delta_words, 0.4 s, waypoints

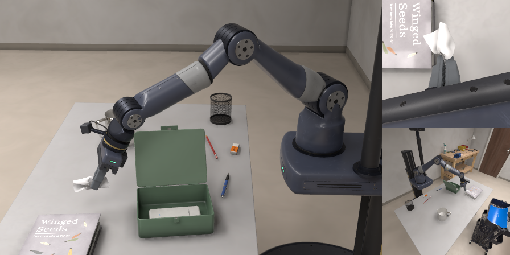R -265 779 1283, -45 89 -7, -20 -2 98, 2. Camera 887, 0 43 90, 100 1 0

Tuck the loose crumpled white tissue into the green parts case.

R right 146 up 1 near 45 tipaway 1 ccw 19 tipright 3 open 3
